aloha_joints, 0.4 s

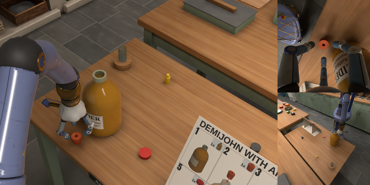R joints -10 46 -2 99 2 34 32, 538 77 66, 1 0 -100, 91 -41 1, 56, tips 0 -36 146, 31 18 147, -31 18 147. Torso joints 518. Base. Camera -174 -369 1080, 67 21 -71, 31 -95 2
[-0.179, 0.812, -0.027, 1.731, 0.037, 0.590, 0.554, 0.39, 0.000, -0.036, 0.146, 0.031, 0.018, 0.147, -0.031, 0.018, 0.147, 0.518, 0.000, 0.000, 0.000]

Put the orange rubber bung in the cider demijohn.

[-0.178, 0.879, -0.026, 1.716, 0.040, 0.538, 0.552, 0.40, 0.000, -0.035, 0.146, 0.032, 0.018, 0.147, -0.032, 0.018, 0.147, 0.518, 0.000, 0.000, 0.000]
